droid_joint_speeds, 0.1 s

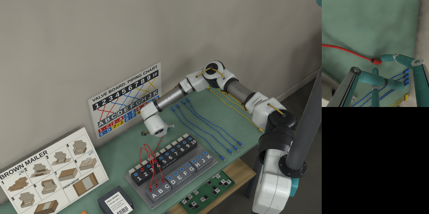R joints 88 43 -118 80 -115 81 -48, 562 -404 16, 5 -54 -84, 8 -83 55, 49, tips 0 53 155, 17 10 200, -17 10 199. Torso joints 404. Base. Camera 153 752 1565, 23 -63 -74, -95 -32 -2

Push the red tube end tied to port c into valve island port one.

[-0.03, -0.02, 0.00, -0.03, -0.01, -0.02, 0.01, 0.72, 0.000, 0.000, 0.000, 0.000, 0.000, 0.000, 0.000, 0.000, 0.000, 0.000, 0.000, 0.000, 0.00]
